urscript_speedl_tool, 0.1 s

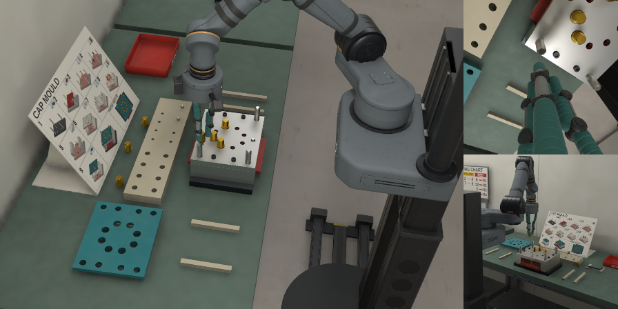R -37 1111 1223, -1 100 0, 36 0 93, 17. Base. Camera 1304, 3 70 72, 100 -4 0

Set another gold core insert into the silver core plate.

speedl(in_tool([-0.113, 0.200, -0.027, 0.00, 0.00, 0.67]), a=5)
rq_move(254)
set_base([0.000, 0.000, 0.00])
